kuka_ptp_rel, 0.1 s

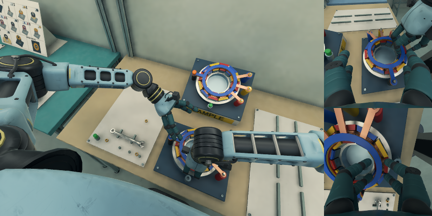R joints 75 23 -107 124 -118 81 106, 290 -27 968, 7 -1 -100, -100 1 -7, 24, tips 19 -20 131, 19 20 131, -19 20 131, -19 -20 131. L joints 68 56 -95 107 128 -42 12, 397 49 1030, -12 -81 -57, -99 15 0, 112, tips 18 66 131, 19 -66 131, -19 -66 131, -19 66 131. Torso joints 842. Base. Camera 119 28 1529, 51 21 -83, 38 -93 0

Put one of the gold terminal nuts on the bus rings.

R: PTP_REL {A1 0.32, A2 0.00, A3 0.49, A4 0.35, A5 0.58, A6 0.44, A7 0.09}
R: GRIP(23.9)
